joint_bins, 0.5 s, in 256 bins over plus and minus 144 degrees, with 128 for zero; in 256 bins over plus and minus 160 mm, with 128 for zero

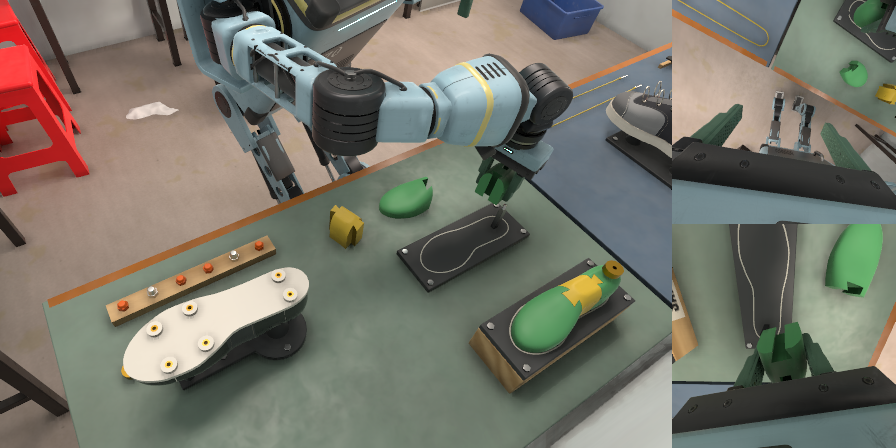R joints 131 14 -98 80 -80 86 -25, 559 -41 105, -1 0 -100, -100 0 1, 48. L joints 139 31 -60 118 -56 115 -81, 342 129 322, 0 0 -100, 0 -100 0, 110. Torso joints 331. Base. Camera 735 -699 738, -40 47 -79, 72 70 5

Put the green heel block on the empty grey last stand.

128 127 128 122 128 128 137 101 128 128 128 128 128 128 128 255 128 128 128 128
